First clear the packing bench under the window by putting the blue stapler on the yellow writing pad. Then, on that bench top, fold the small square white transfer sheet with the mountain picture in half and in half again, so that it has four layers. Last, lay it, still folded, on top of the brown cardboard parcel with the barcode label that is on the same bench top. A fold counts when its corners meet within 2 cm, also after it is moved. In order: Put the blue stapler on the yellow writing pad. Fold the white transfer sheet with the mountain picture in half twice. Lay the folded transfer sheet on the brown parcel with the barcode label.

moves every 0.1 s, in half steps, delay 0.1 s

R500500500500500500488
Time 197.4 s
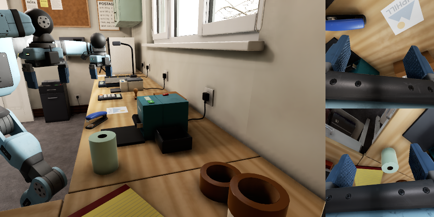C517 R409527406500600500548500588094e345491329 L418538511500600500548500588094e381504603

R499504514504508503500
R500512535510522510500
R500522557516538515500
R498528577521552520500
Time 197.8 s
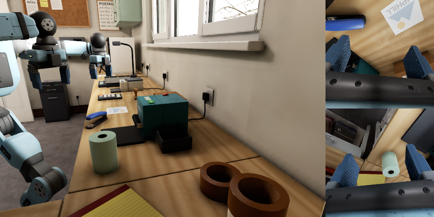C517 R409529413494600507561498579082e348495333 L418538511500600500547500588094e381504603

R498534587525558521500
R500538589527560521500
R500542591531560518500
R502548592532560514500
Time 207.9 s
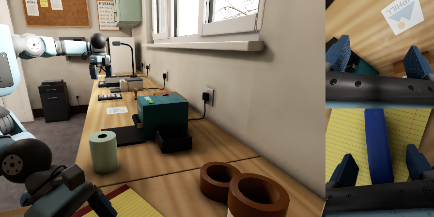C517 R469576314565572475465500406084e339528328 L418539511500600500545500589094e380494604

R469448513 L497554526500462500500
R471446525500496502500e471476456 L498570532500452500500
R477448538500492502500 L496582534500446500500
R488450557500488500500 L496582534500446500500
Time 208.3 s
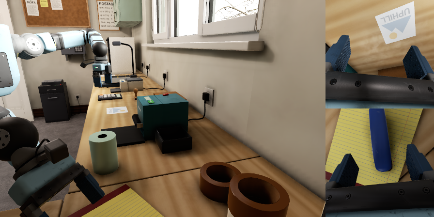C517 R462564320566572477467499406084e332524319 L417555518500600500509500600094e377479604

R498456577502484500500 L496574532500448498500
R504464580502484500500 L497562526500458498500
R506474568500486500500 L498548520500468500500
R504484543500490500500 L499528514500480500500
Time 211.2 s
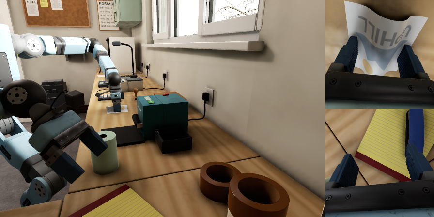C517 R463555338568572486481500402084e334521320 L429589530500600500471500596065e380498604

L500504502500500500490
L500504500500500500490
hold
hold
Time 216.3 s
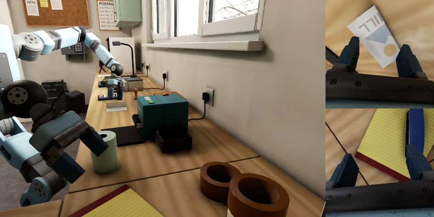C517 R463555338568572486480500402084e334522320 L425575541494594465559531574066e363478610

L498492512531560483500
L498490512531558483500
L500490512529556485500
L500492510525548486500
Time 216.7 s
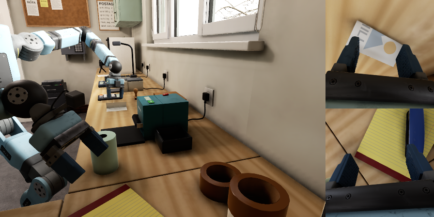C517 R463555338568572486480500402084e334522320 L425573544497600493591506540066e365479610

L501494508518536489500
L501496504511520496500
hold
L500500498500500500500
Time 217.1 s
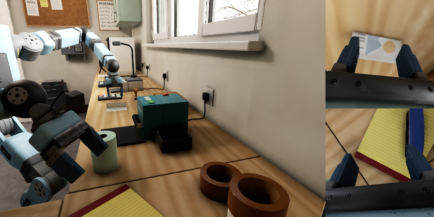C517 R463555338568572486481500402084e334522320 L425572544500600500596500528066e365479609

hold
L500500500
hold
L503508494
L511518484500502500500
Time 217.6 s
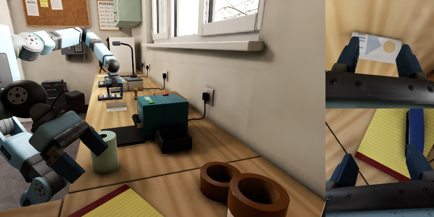C517 R463555338568572486480500402084e334522320 L425573544500600500596500528066e366479609

L523530476500504500500
L528540468
L524546466500502500500
L518546469
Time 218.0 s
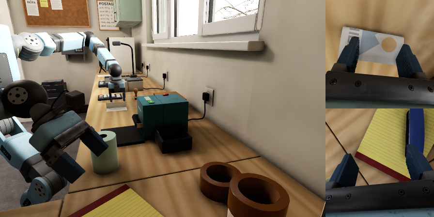C517 R463555338568572486481500402084e334522320 L430581537500600500596500526066e374490607

L510540477
L505532485
L501524492
L500520498
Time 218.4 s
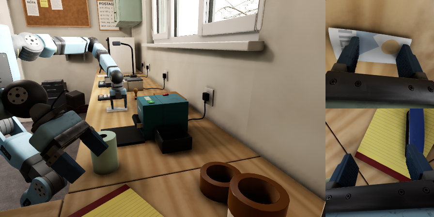C517 R463555338568572486481500402084e334522320 L432588534500600500597500526066e378497605

L500514500
hold
hold
hold
L500506500500500500490
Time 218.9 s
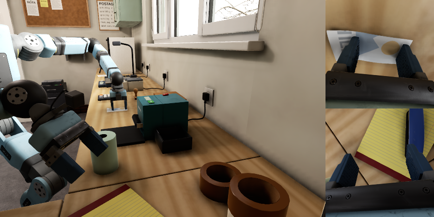C517 R463555338568572486480500402084e334522320 L432589534500600500597500526066e378498605

L500506500500500500490
L500506500500500500490
L500506500500500500490
L500506500500500500490
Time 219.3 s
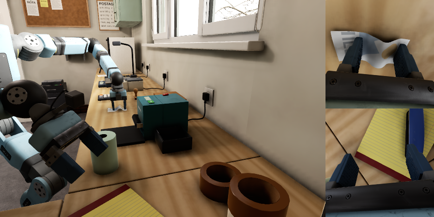C517 R463555338568572486481500402084e334522320 L432589534500600500597500526056e378498605

L500506500500500500490
hold
hold
L500502502
L500496500
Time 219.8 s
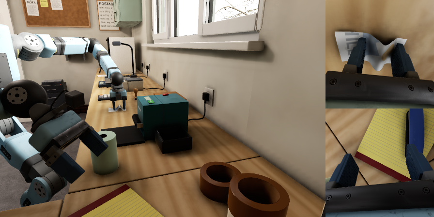C517 R463555338568572486481500402084e334522320 L432589534500600500597500526046e378498605

L500492500
L500492500500500500503
hold
hold
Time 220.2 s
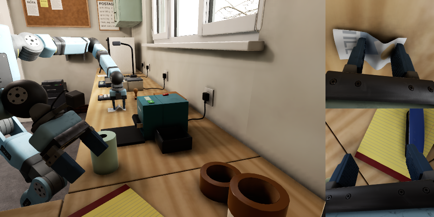C517 R463555338568572486481500402084e334522320 L432588534500600500597500526049e378497605

hold
L500500500500500500497
hold
hold
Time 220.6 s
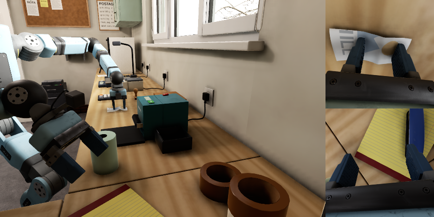C517 R463555338568572486481500402084e334522320 L432588534500600500597500526046e378497605

L500492500500500500540
L498482502500500500540
L493478503500500500540
L487482504500500500520
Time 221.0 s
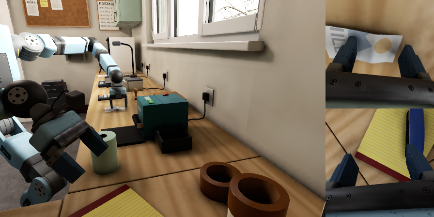C517 R463555338568572486481500402084e334522320 L431585534500600500597500526086e377495606

L483488505
L482494507
L486504501
L489516494
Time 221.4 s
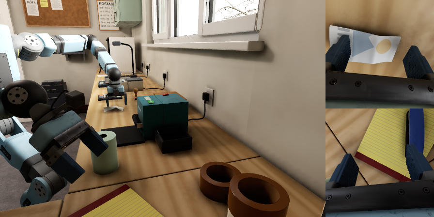C517 R463555338568572486480500402084e334522320 L427584535500600500597500526094e375492606

L496524491
L499526492
L501522496
L500516498
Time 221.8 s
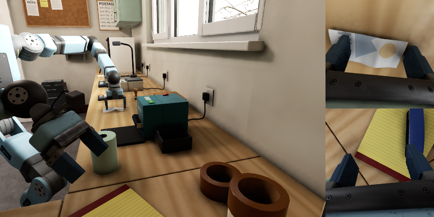C517 R463555338568572486481500402084e334522320 L427589533500600500597500526094e377495606

L500510500
L500506500
hold
hold
L500496500
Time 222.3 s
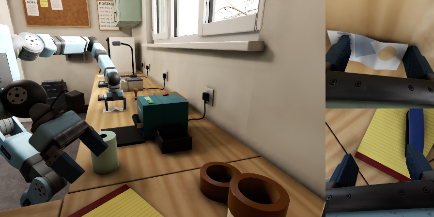C517 R463555338568572486481500402084e334522320 L427590533499600500597501526094e377496605

L500486500
L501472504
L499464508
L498462510
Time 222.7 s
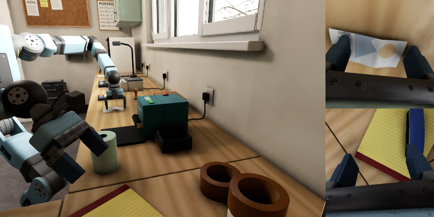C517 R463555338568572486481500402084e334522320 L427584534500600500597500526094e375492606

L496466509
L491476504500502500500
L486486499500504500500
L484498497
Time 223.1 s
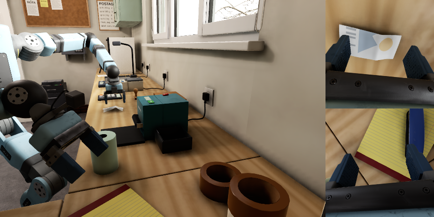C517 R463555338568572486481500402084e334522320 L425579535500600500597500525094e372488607

L485506495
L491518494
L499526496
L503532492
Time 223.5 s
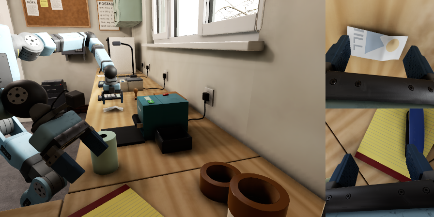C517 R463555338568572486481500402084e334522320 L423581534500600500597500524094e373489607

L504532489
L502528490
L501524494
L500518498
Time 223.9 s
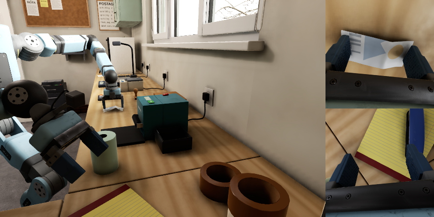C517 R463555338568572486481500402084e334522320 L424588532500600500597500524094e376494606

L500512500
L500506500
L500506500
hold
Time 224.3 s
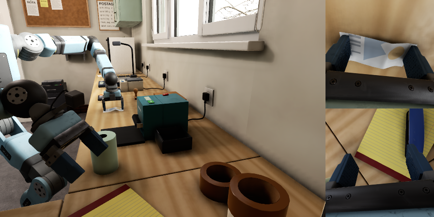C517 R463555338568572486481500402084e334522320 L424589532500600500597500524094e377494606

hold
L500506500500500500490
L500506500500500500490
L500506500500500500490
L500506500500500500490
L500506500500500500490
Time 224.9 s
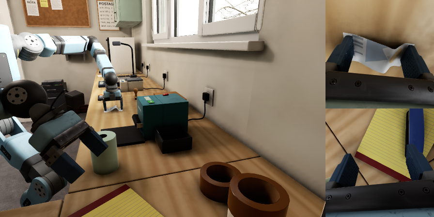C517 R463555338568572486481500402084e334522320 L424589532500600500597500524084e377494606

L500506500500500500490
L500506500500500500490
L500506500500500500490
L500506500500500500490
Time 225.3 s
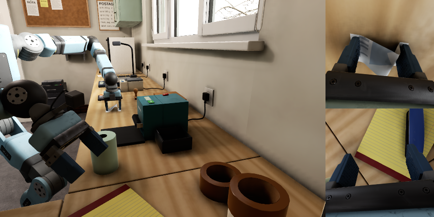C517 R463555338568572486481500402084e334522320 L424589532500600500597500524065e377494606

L500506500500500500490
L500506500500500500496
hold
hold
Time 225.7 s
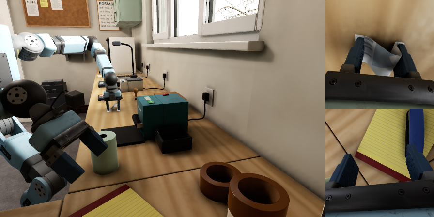C517 R463555338568572486481500402084e334522320 L423589532500600500597500524051e377494606

hold
L500498500
L500482500
L500476500
L500484500
hold
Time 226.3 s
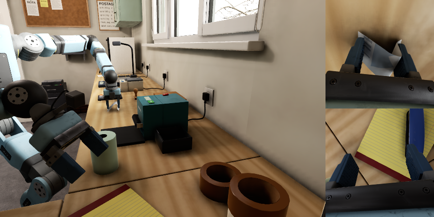C517 R463555338568572486480500402084e334522320 L423586532500600500597500524051e376492606

hold
L500502500500500500490
L500500500500500500490
L500500500500500500490
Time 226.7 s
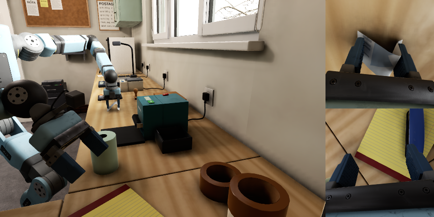C517 R463555338568572486481500402084e334522320 L424586532500600500597500524041e376493606

L500500500500500500490
L500500500500500500490
L500500500500500500490
L500500500500500500490
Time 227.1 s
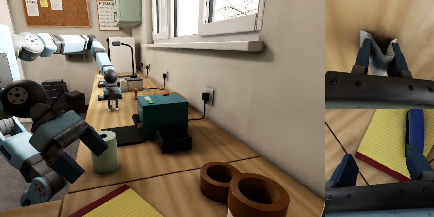C517 R463555338568572486481500402084e334522320 L424586532500600500597500524031e376493606

L500500500500500500490
L500500500500500500490
L500500500500500500490
L500500500500500500490
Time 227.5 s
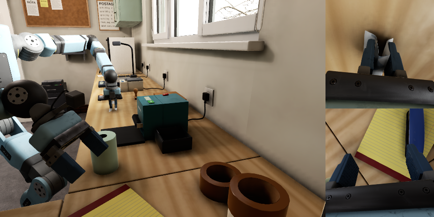C517 R463555338568572486481500402084e334522320 L424586532500600500597500524011e376493606

L500500500500500500495
L500500500500500500495
hold
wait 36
L500500500500500502500
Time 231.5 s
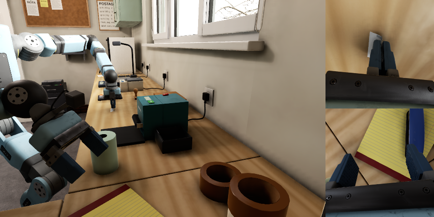C517 R463555338568572486481500402084e334522320 L424586532500600500597500524002e376493606

L498494500495500515500
L494488499490500535500
L490490498485500560500
L486494498480500578500
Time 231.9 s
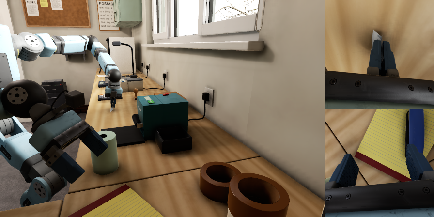C517 R463555338568572486480500402084e334522320 L422584532474596494593527524002e378496605

L487498496478500579500
L491502494481500570500
L494508497488500547500
L500512500494500521500
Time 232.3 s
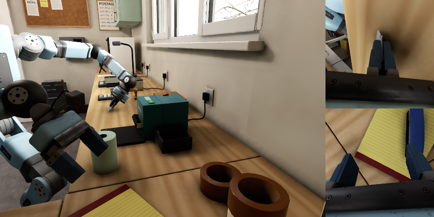C517 R463555338568572486481500402084e334522320 L420585531430569482567572517002e385509600

L506512501500500502500
L512510502504500491500
L513510504509500473500
L511508504512500453500
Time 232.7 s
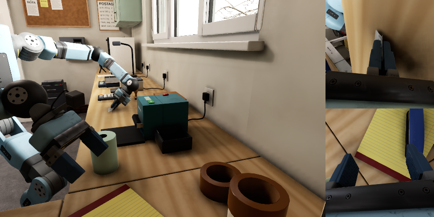C517 R463555338568572486481500402084e334522320 L423588532440579485576562519002e385510600

L508506501515500442500
L504506501515500440500
L502504500511500459500
L502500500504500487500
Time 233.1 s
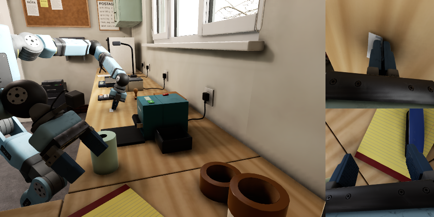C517 R463555338568572486480500402084e334522320 L423588532471595493593530523002e380500604

L502494500495500517500
L500486500489500541500
L500484500485500558500
L500486500482500566500
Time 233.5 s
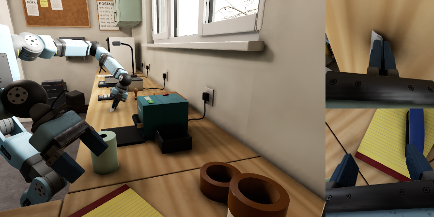C517 R463555338568572486481500402084e334522320 L424585532442580485577560520002e383506602

L502492500488500545500e524536480
hold
L498498500
hold
